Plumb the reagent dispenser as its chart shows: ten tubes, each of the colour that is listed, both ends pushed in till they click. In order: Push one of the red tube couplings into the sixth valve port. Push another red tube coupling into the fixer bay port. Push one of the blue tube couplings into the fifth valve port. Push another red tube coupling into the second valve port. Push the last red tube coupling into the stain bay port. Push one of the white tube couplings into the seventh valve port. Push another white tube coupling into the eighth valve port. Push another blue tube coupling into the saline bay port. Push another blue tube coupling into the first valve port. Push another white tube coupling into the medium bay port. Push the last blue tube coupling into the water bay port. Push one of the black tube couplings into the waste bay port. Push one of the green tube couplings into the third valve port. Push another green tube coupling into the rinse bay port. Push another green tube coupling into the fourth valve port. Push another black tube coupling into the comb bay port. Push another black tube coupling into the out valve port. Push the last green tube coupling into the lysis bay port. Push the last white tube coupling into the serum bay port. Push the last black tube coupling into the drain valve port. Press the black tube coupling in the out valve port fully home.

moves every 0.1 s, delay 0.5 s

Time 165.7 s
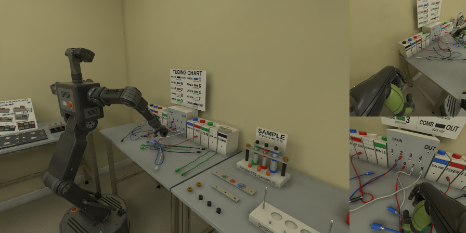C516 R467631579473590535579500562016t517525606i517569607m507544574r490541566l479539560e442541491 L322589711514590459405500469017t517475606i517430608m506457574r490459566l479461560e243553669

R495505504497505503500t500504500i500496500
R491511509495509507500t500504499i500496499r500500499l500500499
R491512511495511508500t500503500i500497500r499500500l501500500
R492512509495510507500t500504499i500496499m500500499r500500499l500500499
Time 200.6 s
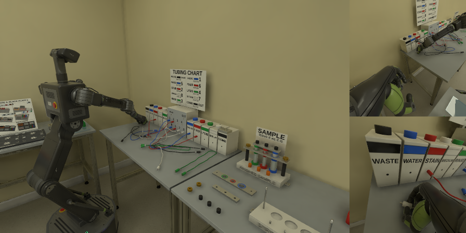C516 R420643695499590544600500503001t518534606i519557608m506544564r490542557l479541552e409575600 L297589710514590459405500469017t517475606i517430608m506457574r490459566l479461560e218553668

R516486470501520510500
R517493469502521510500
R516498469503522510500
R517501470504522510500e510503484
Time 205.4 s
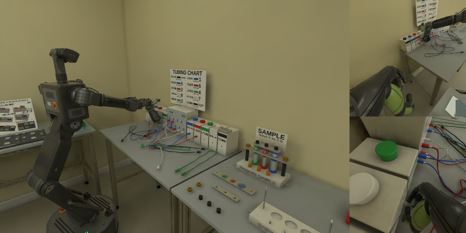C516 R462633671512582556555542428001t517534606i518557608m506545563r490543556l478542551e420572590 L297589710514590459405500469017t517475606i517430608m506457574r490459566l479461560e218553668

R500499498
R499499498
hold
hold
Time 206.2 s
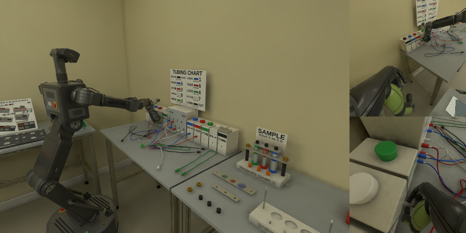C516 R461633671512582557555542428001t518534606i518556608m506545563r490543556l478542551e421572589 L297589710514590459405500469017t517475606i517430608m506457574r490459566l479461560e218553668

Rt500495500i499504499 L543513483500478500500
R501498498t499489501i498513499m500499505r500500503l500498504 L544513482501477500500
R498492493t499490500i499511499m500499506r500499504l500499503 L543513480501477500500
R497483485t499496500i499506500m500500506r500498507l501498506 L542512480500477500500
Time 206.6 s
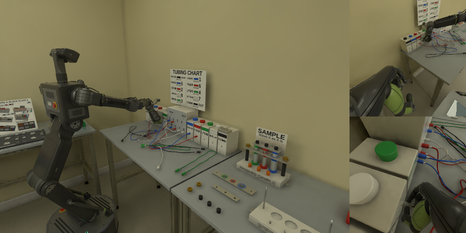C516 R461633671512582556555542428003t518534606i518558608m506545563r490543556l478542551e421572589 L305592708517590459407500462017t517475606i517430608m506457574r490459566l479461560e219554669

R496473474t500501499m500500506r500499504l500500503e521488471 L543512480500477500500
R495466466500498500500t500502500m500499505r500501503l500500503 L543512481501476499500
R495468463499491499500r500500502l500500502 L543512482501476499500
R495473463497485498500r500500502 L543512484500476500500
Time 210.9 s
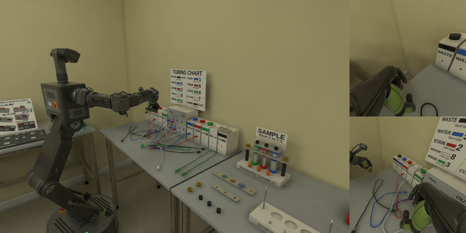C516 R448589598459590517537499593017t517524606i517569608m506543574r490540566l479539560e425549500 L389619680541590514532500405017t517475606i517431608m506457574r490459566l479461560e305584673

B511476473
B516464459
B519456450
B520452446
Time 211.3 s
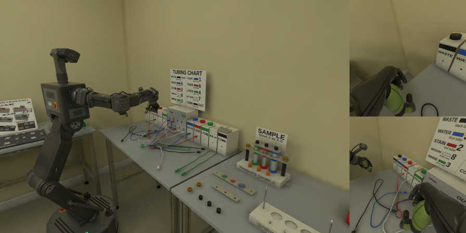C516 R448589597459590517537499593017t517524606i517569608m506543574r490540566l479539560e425549500 L389619679541590514532500405017t517475606i517431608m506457574r490459566l479461560e305584673

B520454448
B517460454
B513471466
B507483480
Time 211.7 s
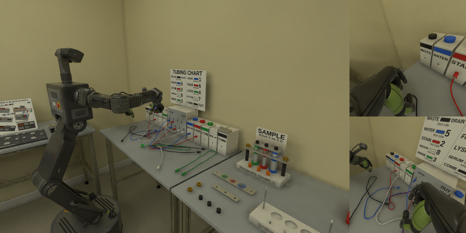C516 R465589578461590521547500588017t517524606i517569608m506543574r490540566l479539560e432549484 L415619667543590509521500402017t517475606i517431608m506457574r490459566l479461560e332584669

hold
hold
hold
hold
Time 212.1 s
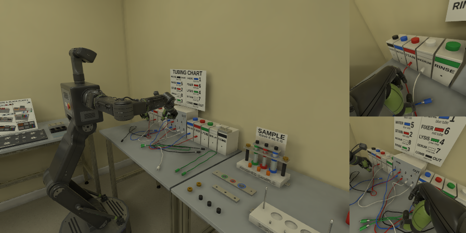C516 R484590551464589527559499581017t517524606i517569608m506543574r490540566l479539560e437549462 L447619645543590503507500400017t517475606i517431608m506457574r490459566l479461560e363585660

hold
hold
hold
hold
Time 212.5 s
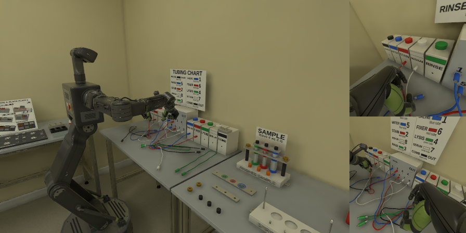C516 R483589550465590527560499580017t517524606i517569608m506543574r490540566l479539560e437549461 L447619645543590502506500400017t517475606i517431608m506457574r490459566l479461560e365585660

hold
hold
L494505498
L491513497
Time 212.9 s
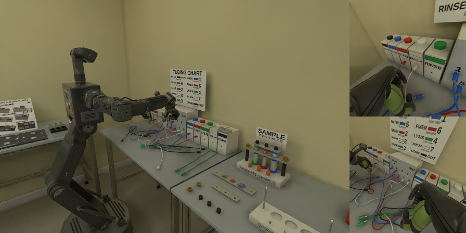C516 R485590549464590527560500580017t517524606i517569608m506543574r490540566l479539560e437549461 L449619644543590503506500400017t517475606i517431608m506457574r490459566l479461560e366584659

L493524498
L498531500500499499500
L502526500
L503516500
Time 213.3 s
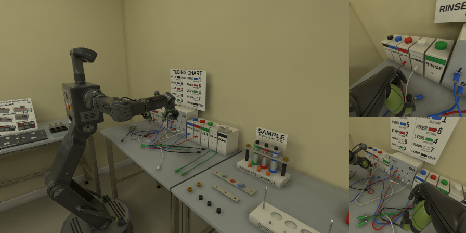C516 R484589549465590527560499580017t517524606i517569608m506543574r490540566l479539560e437549461 L447620644543590503506500400017t517475606i517431608m506457574r490459566l479461560e365585659

L502507499
Le503497499
L499499500
hold
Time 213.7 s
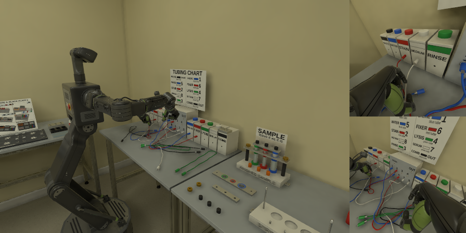C516 R484589549465590527560500580017t517524606i517569608m506543574r490540566l479539560e437549461 L447631643544590503507500400017t517475606i517431608m506457574r490459566l479461560e363591657

L499501501t500498500i500501500
L503505501500503500500t500496499i500504499m500500499r500500499l500500499
L508510502500505500500t500498500i500503500m500500501r499500500l501500500
L511513503500506500500t500496499i500504499m500500499r500500499l500500499
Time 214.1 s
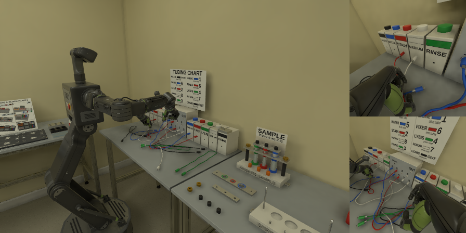C516 R484589549465590527560499580017t517524606i517569608m506543574r490540566l479539560e437548461 L448633643544590503507500400017t517475606i517431608m506457574r490459566l479461560e363591656

L511513503500505500500t500500501i500500501m500500501r500500501l500500501
L508514502500503500500t500498499i500503499m500500499r500500499l500500499
L506514500t500501501i500499501m500500501r500500501l500500501
L504511500
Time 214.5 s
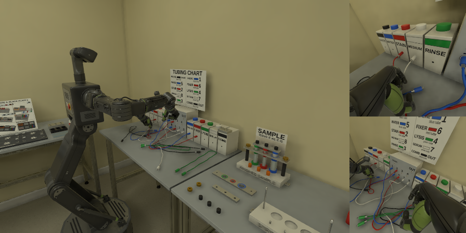C516 R484590549465590527560499580017t517524606i517569608m506543574r490540566l479539560e437548461 L450637644544590501502500400013t517473606i517433607m506457574r490460566l479461559e363591656

L503507500
hold
hold
Ll501500499
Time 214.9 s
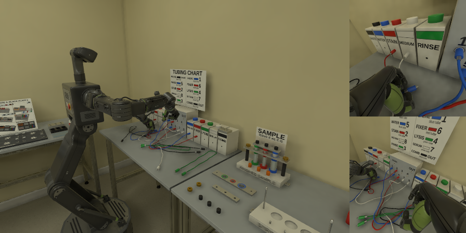C516 R484590549465590527560500580017t517524606i517569608m506543574r490540566l479539560e437548461 L454643644543590499498500400010t517471606i518435607m506457574r490460565l479461559e365592654

Lt500501500
Lm500499500
hold
hold
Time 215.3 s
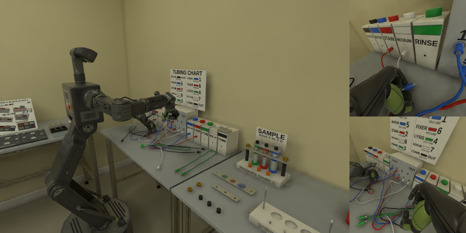C516 R484589549465590527560499580017t517524606i517569608m506543574r490540566l479539560e437548461 L455645644543590499498500400012t517472607i517433608m506457575r490460566l478461560e365593652

hold
hold
Lm501501499
hold
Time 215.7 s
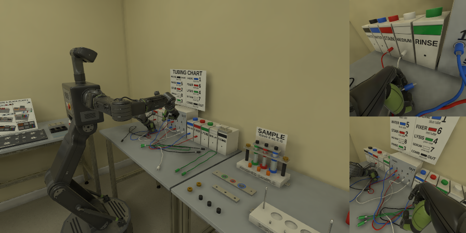C516 R484590549465590527560499580017t517524606i517569608m506543574r490540566l479539560e437548461 L455645644543590499498500400013t517472607i517433608m506456575r490460566l479461559e365593652

Lt501496500i501505500
Lt500495500
L499499499i500506500m499500500
Lt500498500i500505500
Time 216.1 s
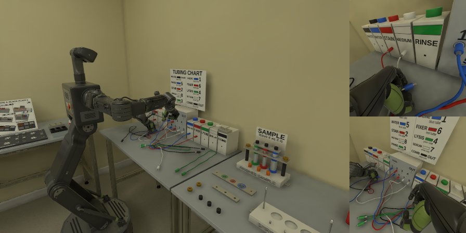C516 R484590549465590527560499580017t517524606i517569608m506543574r490540566l479539560e437548461 L455645644543590499498500400013t517472607i517433608m506456575r490460566l479461559e365593652

Lt500499500i500505500
L499499500t500498500i501506500
Lt500500499i500503499
Lt501495497i501507496m500500498r500500498l500500499
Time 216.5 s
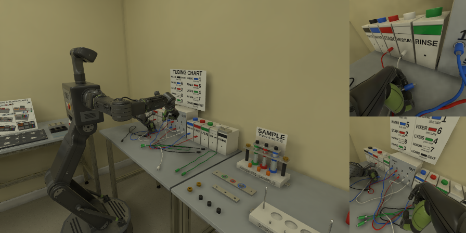C516 R484590549465590527560499580017t517524606i517569608m506543574r490540566l479539560e437548461 L455645644543590499498500400005t517468607i518439608m506456574r490460566l479461559e365593652

Lt501490495i502511494m500500497r500500497l500500497
Lt501488494i502511493m500500497
L499498500t501489495i502511494m500500497r500500497l501500497
Lt501489495m500500497r500500497
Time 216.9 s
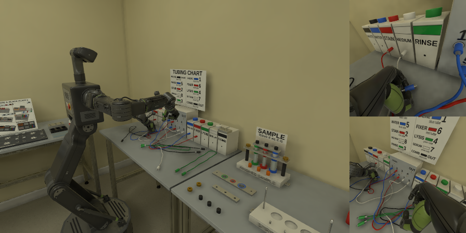C516 R484589549465590527560499580017t517524606i517569608m506543574r490540566l479539560e437548461 L455645644543590499498500400004t517468607i518442609m506456574r490460566l479461559e365593652

Lm500500497r500500497l501499498
Lm500500497r500500497l500500498
hold
Lt501489494i502512493m500500497r500499497l500500498
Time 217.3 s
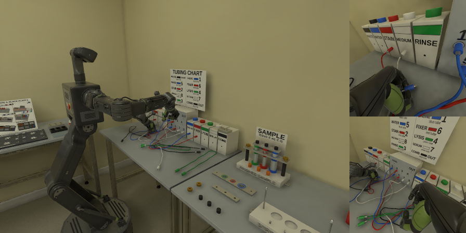C516 R484590549465590527560499580017t517524606i517569608m506543574r490540566l479539560e437548461 L455645644543590499498500400002t517466606i518444608m506456571r490460563l479461556e365593652

hold
Lm500500497
Lt502488494i495509495r499499498l500499499
hold
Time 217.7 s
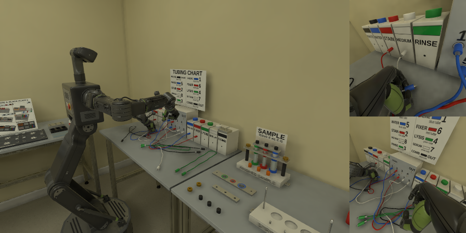C516 R484590549465590527560499580017t517524606i517569608m506543574r490540566l479539560e437548461 L455644644543590499498500400002t517466606i518443608m506456567r491460560l479461554e365593652

Li495509495m500499499l500499499
Li498512493r500498499l500499499
hold
hold
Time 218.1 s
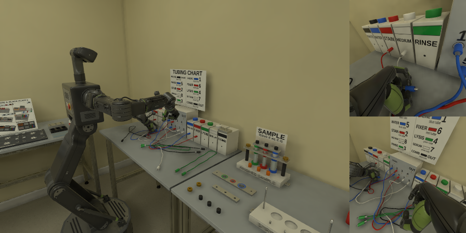C516 R484590549465590527560499580017t517524606i517569608m506543574r490540566l479539560e437548461 L455644644543590499498500400000t515466606i526445608m506456564r490459557l479460552e365593652

hold
hold
hold
L498490500t503486492i502514491
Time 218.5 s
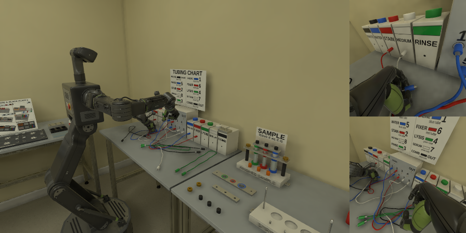C516 R484590549465590527560499580017t517524606i517569608m506543574r490540566l479539560e437548461 L455644644543590499498500400002t516466607i519444609m506455563r490457556l478459551e365593652

L498478501t503483490i503517489e502490507
L497464503e503484512
L494454505e501482514
L491450508498498500500e499482515
L488450513497495500500e498481515
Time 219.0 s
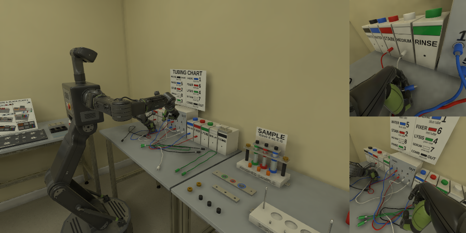C516 R484590549465590527560499580017t517524606i517569608m506543574r490540566l479539560e437548461 L455644644543590499498500400002t516466607i519444609m506455563r490457556l478459551e365593653

L485451516496493500500e497482514
L482452517494491500500e496482513
L479458520492489499500e494485513
L477464524492487499500
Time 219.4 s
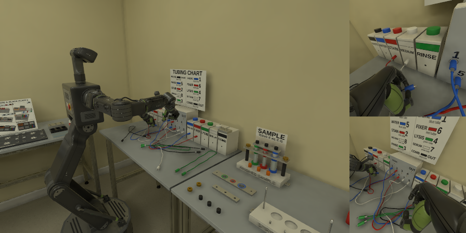C516 R484589549465590527560500580017t517524606i517569608m506543574r490540566l479539560e437549461 L454628645544590499499500400002t517466606i518444608m506455563r490457556l478459551e365585659

L473474529491485499500
L471486531490483498500e480494516
L471502532490483497500e474496517
L473514533490484496500e471505514
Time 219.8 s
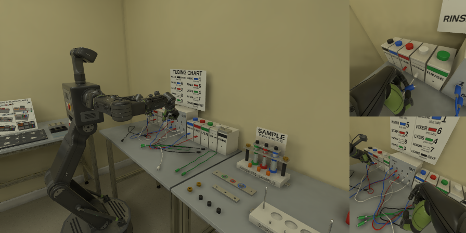C516 R484589549465590527560499580017t517524606i517569608m506543574r490540566l479539560e437549461 L447607652545589497510492401002t517466606i518444608m506455563r490457556l478459551e362578665

L476526531491485496500e471515508
L479535530492486496500e472518504
L484539528493487496500e475517501
L488541526495489497500e480518498
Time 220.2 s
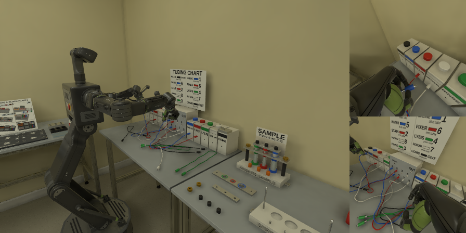C516 R484589549465590527560499580017t517524606i517569608m506543574r490540566l479539560e437549461 L436599665548588496532478408002t517466606i518444608m506455563r490457556l478459551e354576672

L495541524497492497500e488520494
L501538522498495498500
L505527517499498499500
L507515511
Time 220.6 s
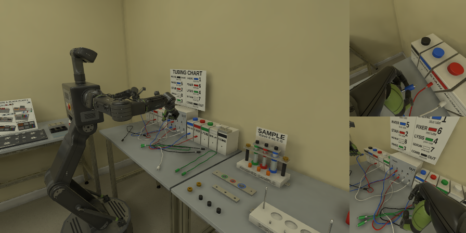C516 R484589549465590527560499580017t517524606i517569608m506543574r490540566l479539560e437548461 L427611678554584496550464421002t517466606i518444608m506455563r490457556l478459551e341583675

L504506505
hold
hold
L498499500
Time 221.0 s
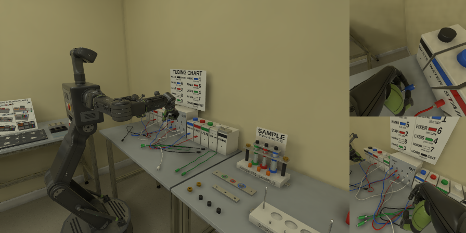C516 R484590549465590527560500580017t517524606i517569608m506543574r490540566l479539560e437549461 L426629688557582497556458429002t517466606i518444608m506455563r490457556l478459551e338589672

hold
hold
hold
hold
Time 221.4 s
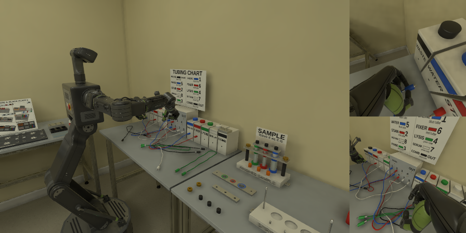C516 R484590549465590527560499580017t517524606i517569608m506543574r490540566l479539560e437549461 L428631690558582497556458429002t517466606i518444608m506455563r490457556l478459551e339590672

L499499500
hold
hold
L503499503499500500500
L509501508498500502500
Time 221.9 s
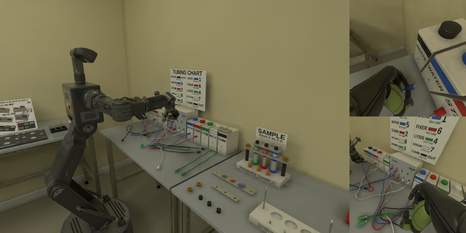C516 R484590549465590527560499580017t517524606i517569608m506543574r490540566l479539560e437549461 L428631690558582498556458429002t517466606i518444608m506455563r490457556l478459551e339590672

L513502512497500503500
L513502513498500503500
L509501509498500502500
hold
hold
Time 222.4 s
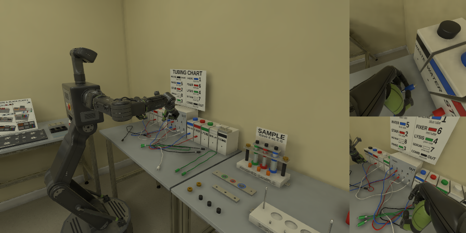C516 R484589549465590527560499580017t517524606i517569608m506543574r490540566l479539560e437549461 L430632692557582496557458429002t517466606i518444608m506455563r490457556l478459551e342589671

L498499501
L498499501
hold
hold
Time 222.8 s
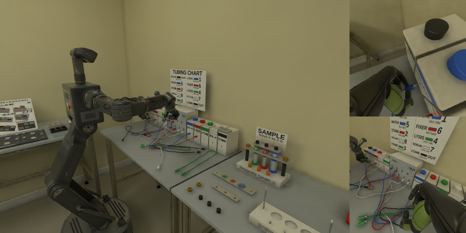C516 R485590549465590527560500580017t517524606i517569608m506543574r490540566l479539560e437549461 L435633695554584494558458431002t517466606i518444608m506455563r490457556l478459551e348587670

L499499500
hold
hold
hold
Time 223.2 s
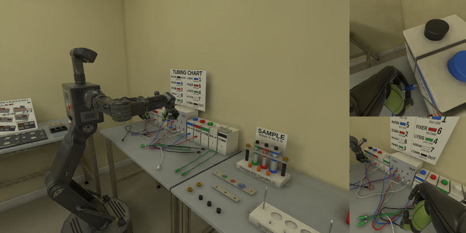C516 R484590549465590527560499580017t517524606i517569608m506543574r490540566l479539560e437549461 L435633695554584494558458431002t517466606i519444608m506455563r490457556l478459551e348587670

hold
L500501501500503500500
L502503502500505500500
L502502503
L502500503
L502499503
L502499503
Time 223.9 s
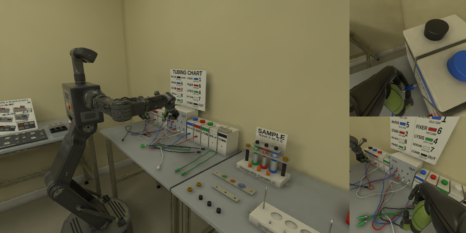C516 R484590549465590527560499580017t517524606i517569608m506543574r490540566l479539560e437549461 L435633695554584494558458430001t517466606i519444608m506455563r490457556l478459551e348587670

L501497502
L500496501
L501495501
L501495501
